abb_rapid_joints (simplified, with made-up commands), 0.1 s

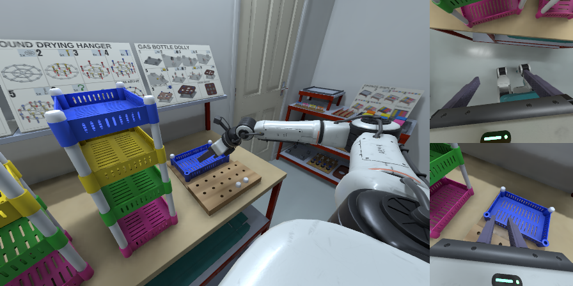R joints 95 93 -104 107 -102 38 12, 528 -480 130, 70 8 -71, 11 -99 0, 34. L joints 101 36 -71 130 -66 103 -82, 281 117 232, 0 0 -100, 0 -100 0, 128. Torso joints 355. Base. Head -51 30. Camera 127 -70 529, 55 -67 -50, -77 -63 0
T_ROB_R: MoveAbsJ [95.1,93.1,-103.5,106.9,-101.7,37.5,12.4], v10, fine, tool0;
T_ROB_R: g_MoveTo 34.1;
T_ROB_L: MoveAbsJ [101.1,36.0,-71.2,130.2,-66.2,102.7,-81.5], v10, fine, tool0;
T_ROB_L: g_MoveTo 128.0;
Set_torso [354.8];
Set_base [0.0,0.0,0.0];
Set_head [-50.7,30.0];

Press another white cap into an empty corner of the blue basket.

T_ROB_R: MoveAbsJ [99.0,102.4,-108.4,109.1,-89.3,37.0,-7.5], v400, fine, tool0;
T_ROB_L: MoveAbsJ [100.9,36.0,-71.5,130.5,-66.6,102.6,-81.4], v20, fine, tool0;
Set_torso [357.1];
Set_base [0.1,-0.1,0.0];
